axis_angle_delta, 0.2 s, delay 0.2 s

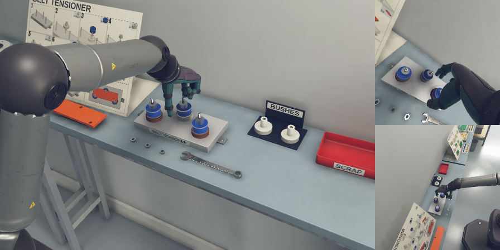R 610 -19 994, 0 0 -100, 100 1 0, 69, tips 15 5 125, 24 89 126, 7 89 125, -10 40 66, -21 39 60. Base. Camera -100 -523 1641, 64 43 -64, 52 -85 -6

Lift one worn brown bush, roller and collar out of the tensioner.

position: 1.1 -5.3 -5.3; rotation: -0.76 -0.64 -0.06 0.1; gripper: 6.9; thumb: 0.0 0.0 0.0; index: 0.0 0.1 0.0; middle: 0.0 0.0 0.0; ring: 0.0 0.0 0.0; little: 0.0 0.0 0.0
base: 0.0 0.0 0.0
